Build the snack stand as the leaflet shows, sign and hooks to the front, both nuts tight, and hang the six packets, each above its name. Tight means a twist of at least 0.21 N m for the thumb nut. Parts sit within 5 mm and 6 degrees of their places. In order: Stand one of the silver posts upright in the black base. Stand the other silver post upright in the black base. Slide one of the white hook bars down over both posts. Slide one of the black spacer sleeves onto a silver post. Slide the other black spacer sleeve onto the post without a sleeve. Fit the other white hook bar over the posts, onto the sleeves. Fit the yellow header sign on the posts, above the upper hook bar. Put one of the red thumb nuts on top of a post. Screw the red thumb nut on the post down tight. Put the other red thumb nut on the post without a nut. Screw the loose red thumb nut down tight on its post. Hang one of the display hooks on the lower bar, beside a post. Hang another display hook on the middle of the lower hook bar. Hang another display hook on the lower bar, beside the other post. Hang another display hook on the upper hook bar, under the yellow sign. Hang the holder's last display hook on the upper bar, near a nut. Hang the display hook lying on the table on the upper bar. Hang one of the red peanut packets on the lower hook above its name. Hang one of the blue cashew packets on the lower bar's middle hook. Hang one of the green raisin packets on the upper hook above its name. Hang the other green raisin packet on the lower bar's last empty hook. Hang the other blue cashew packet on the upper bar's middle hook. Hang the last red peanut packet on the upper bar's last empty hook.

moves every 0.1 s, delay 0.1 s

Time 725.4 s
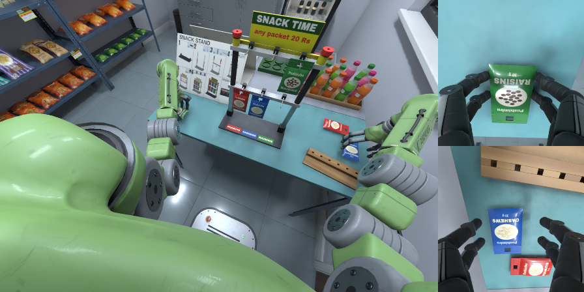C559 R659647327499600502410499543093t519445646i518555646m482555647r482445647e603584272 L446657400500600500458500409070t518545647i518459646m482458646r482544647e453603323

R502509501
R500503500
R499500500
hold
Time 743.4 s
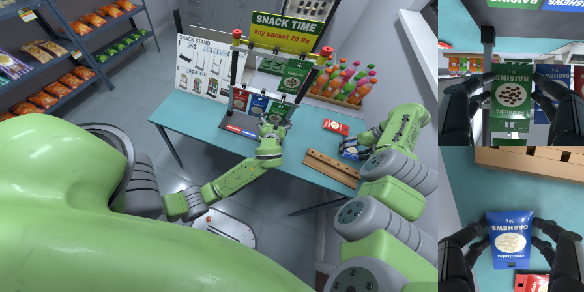C559 R661657328500600500410500543070t519455646i518541647m482542647r482456647e605585275 L562624353538534586408500540057t518540647i518467646m482458647r482543646e475636270

hold
hold
L498499499
hold
hold
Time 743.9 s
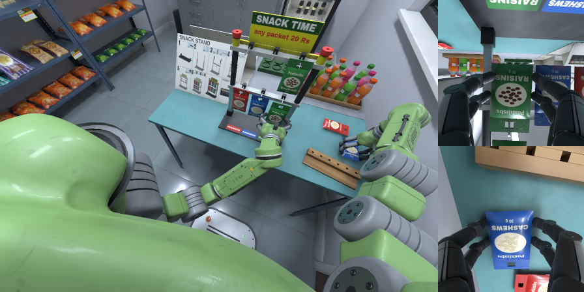C559 R661657328500600500410500543070t519455646i518541647m482542647r482456647e605585275 L562625353538534586408500540057t518540647i518467646m482458647r482543646e474636270

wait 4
Li500499501m500507500r500492500
Lt500504500i500493501m500501500r500498500
Lt500508500i500486501m500495500r500504500
Lt500509500i500486500m500493500r500506500
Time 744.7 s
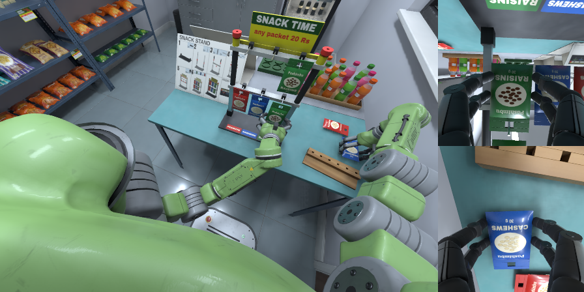C559 R661657328500600500410500543070t519455646i518541647m482542647r482456647e605585275 L562625353538534586408500540063t518542647i518463647m482457647r482544646e474636270

Lm500494500r500506500
hold
Li500498500m500499500
hold
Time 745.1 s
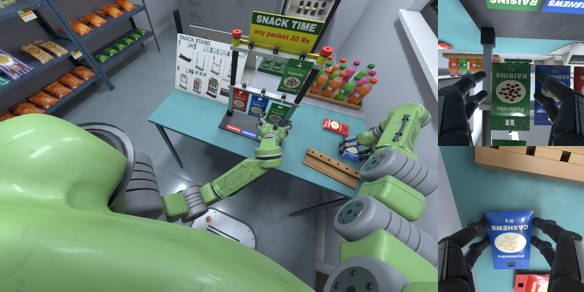C559 R661657328500600500410500543070t519455646i518541647m482542647r482456647e605585275 L562625353538534586408500540082t518550647i518451647m482450647r482549647e474636270

hold
hold
hold
hold
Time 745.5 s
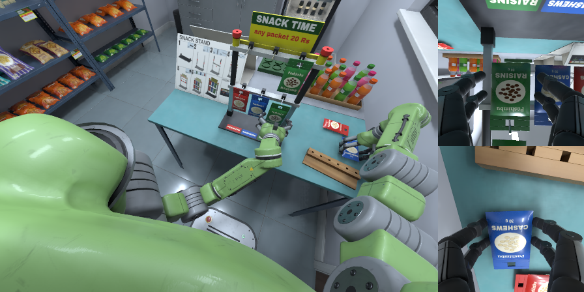C559 R661657328500600500410500543070t519455646i518541647m482542647r482456647e605585275 L562625353538534586408500540083t518550647i518451647m482450647r482550647e474636270

L497498496
L495498493
L494497490
L495496489
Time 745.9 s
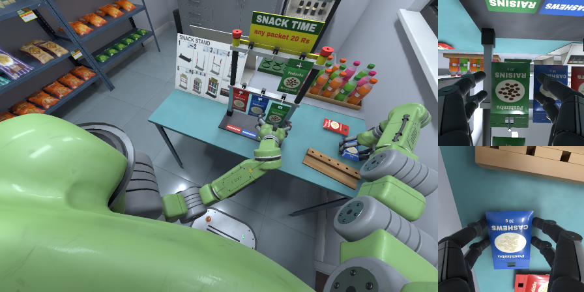C559 R661657328500600500410500543070t519455646i518541647m482542647r482456647e605585275 L561625351538534586408500540083t518550647i518451647m482450647r482550647e473636269

L495495491
L497496494
L498497496
hold
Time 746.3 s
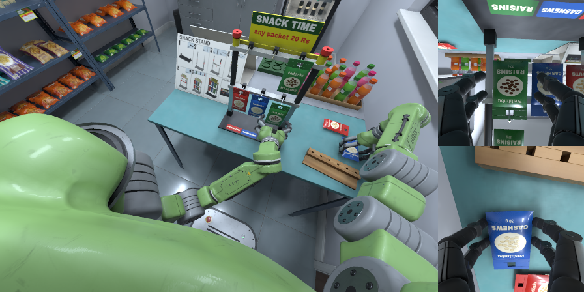C559 R661657328500600500410500543070t519455646i518541647m482542647r482456647e605585275 L560623348538534586408500540083t518550647i518451647m482450647r482550647e472636268

hold
L499499500
hold
Lt500496500i500503500m500502500r500497500
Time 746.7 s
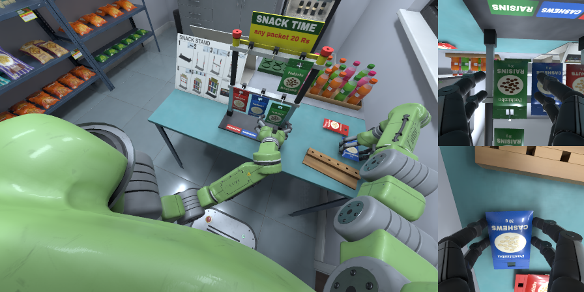C559 R661657328500600500410500543070t519455646i518541647m482542647r482456647e605585275 L560623348538534586408500540083t518550647i518451647m482450647r482550647e472636268

L499496499t500491500i500508500m500508500r500491500
L498492498500501500500t500488500i500512500m500512500r500488500
L498489498i500512500m500512500r500488500
L498488500500502500500t500493500i500512500m500512500r500488500
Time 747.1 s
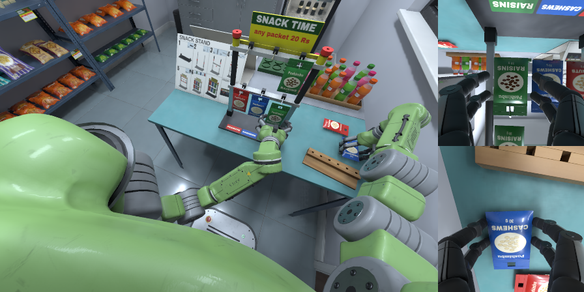C559 R661657328500600500410500543070t519455646i518541647m482542647r482456647e605585275 L559621348538534586409500541064t518540647i518460647m482459647r482541647e472636268

L499486501t500490500i500512500m500512500r500488500
L498486502500502500500t500488500i500511500m500512500r500488500
L500487503t500493500i500505500m500505500r500495500
L501487504t500495500i500504500m500505500r500495500
